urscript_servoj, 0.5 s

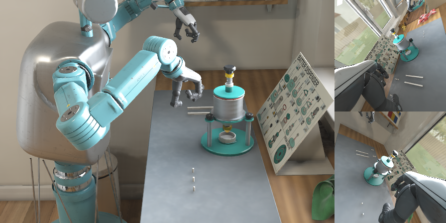R joints 104 77 -59 120 103 -80 6, 450 -291 271, 0 0 -100, 77 64 0, 25, tips 17 19 106, 17 74 108, 6 43 74. L joints 113 77 -69 121 103 -78 8, 450 283 274, 0 0 -100, -77 64 0, 32, tips 16 -14 108, 16 -79 109, 6 -43 74. Torso joints 200. Base. Camera 448 -1522 865, -4 89 -45, 100 3 -3
servoj([1.8170, 1.3440, -1.0379, 2.0876, 1.7988, -1.4011, 0.1081]) # right
rq_move(190) # right
set_thumb([0.017, 0.019, 0.106]) # right
set_index([0.017, 0.074, 0.108]) # right
set_middle([0.006, 0.043, 0.074]) # right
servoj([1.9711, 1.3418, -1.2002, 2.1048, 1.8026, -1.3639, 0.1416]) # left
rq_move(169) # left
set_thumb([0.016, -0.014, 0.108]) # left
set_index([0.016, -0.079, 0.109]) # left
set_middle([0.006, -0.043, 0.074]) # left
set_torso([0.200])
set_base([0.000, 0.000, 0.0000])

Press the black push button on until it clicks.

servoj([1.8178, 1.3432, -1.0380, 2.0882, 1.7977, -1.4024, 0.1092]) # right
set_thumb([0.016, 0.019, 0.106]) # right
servoj([1.9655, 1.3585, -1.1978, 2.1021, 1.8156, -1.3658, 0.1147]) # left
set_index([0.016, -0.080, 0.109]) # left
set_middle([0.006, -0.044, 0.074]) # left
